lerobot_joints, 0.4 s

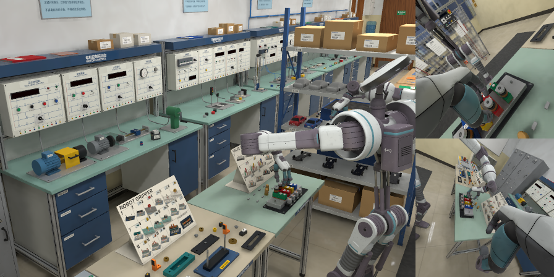R joints 108 74 -97 97 125 -72 -62, 597 -401 384, 0 0 -100, 17 99 0, 22, tips 24 29 133, 25 88 135, 9 54 92. L joints 84 40 -98 97 109 -92 -121, 513 154 115, -1 -1 -100, 100 6 -1, 38, tips 21 -29 153, 34 -89 155, 9 -84 154. Torso joints 559. Base. Camera -1104 1653 1169, 81 -49 -34, -52 -86 0
{"right_j1.pos": 107.7, "right_j2.pos": 73.8, "right_j3.pos": -96.6, "right_j4.pos": 97.2, "right_j5.pos": 124.8, "right_j6.pos": -71.8, "right_j7.pos": -61.8, "right_grip.pos": 18, "right_thumb_x.pos": 24.5, "right_thumb_y.pos": 29.1, "right_thumb_z.pos": 132.9, "right_index_x.pos": 25.1, "right_index_y.pos": 87.6, "right_index_z.pos": 134.6, "right_middle_x.pos": 8.7, "right_middle_y.pos": 54.5, "right_middle_z.pos": 92.5, "left_j1.pos": 84.2, "left_j2.pos": 39.5, "left_j3.pos": -98.2, "left_j4.pos": 96.6, "left_j5.pos": 109.1, "left_j6.pos": -92.3, "left_j7.pos": -120.8, "left_grip.pos": 32, "left_thumb_x.pos": 21.1, "left_thumb_y.pos": -28.6, "left_thumb_z.pos": 153.3, "left_index_x.pos": 34.0, "left_index_y.pos": -88.7, "left_index_z.pos": 154.7, "left_middle_x.pos": 9.1, "left_middle_y.pos": -84.5, "left_middle_z.pos": 153.9, "t1.pos": 559.1, "forward.pos": 0.0, "left.pos": 0.0, "turn_left.pos": 0.0}

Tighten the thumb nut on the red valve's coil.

{"right_j1.pos": 107.7, "right_j2.pos": 73.8, "right_j3.pos": -96.6, "right_j4.pos": 97.2, "right_j5.pos": 124.8, "right_j6.pos": -71.8, "right_j7.pos": -61.8, "right_grip.pos": 18, "right_thumb_x.pos": 24.5, "right_thumb_y.pos": 29.0, "right_thumb_z.pos": 132.8, "right_index_x.pos": 25.0, "right_index_y.pos": 87.6, "right_index_z.pos": 134.5, "right_middle_x.pos": 8.7, "right_middle_y.pos": 53.8, "right_middle_z.pos": 92.2, "left_j1.pos": 84.3, "left_j2.pos": 40.3, "left_j3.pos": -97.9, "left_j4.pos": 97.0, "left_j5.pos": 109.5, "left_j6.pos": -91.8, "left_j7.pos": -119.4, "left_grip.pos": 33, "left_thumb_x.pos": 21.1, "left_thumb_y.pos": -28.1, "left_thumb_z.pos": 153.0, "left_index_x.pos": 34.0, "left_index_y.pos": -88.2, "left_index_z.pos": 154.9, "left_middle_x.pos": 9.3, "left_middle_y.pos": -86.8, "left_middle_z.pos": 154.7, "t1.pos": 559.1, "forward.pos": 0.1, "left.pos": 0.0, "turn_left.pos": 0.0}
